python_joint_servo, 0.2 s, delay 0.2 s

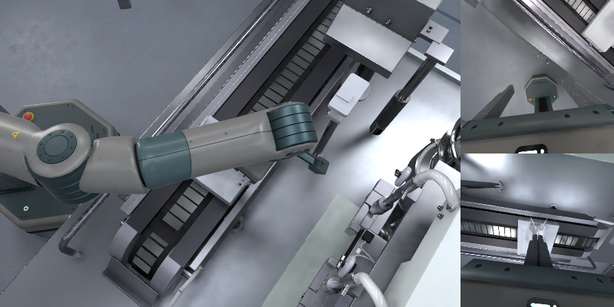R joints 103 34 -105 40 -66 103 -129, 732 -413 220, -18 17 -97, -71 -71 0, 2. L joints 105 13 -72 96 -72 109 -92, 523 -8 348, 0 0 -100, 0 -100 0, 128. Torso joints 699. Camera 646 -701 1053, 6 35 -93, 99 -15 1
right.servo_j([1.805, 0.593, -1.830, 0.696, -1.159, 1.797, -2.246])
right.gripper.move(0.002)
left.servo_j([1.840, 0.231, -1.254, 1.677, -1.256, 1.906, -1.599])
left.gripper.move(0.128)
torso.move(0.699)

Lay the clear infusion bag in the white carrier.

right.servo_j([1.799, 0.644, -1.825, 0.829, -1.160, 1.744, -2.172])
right.gripper.move(0.005)
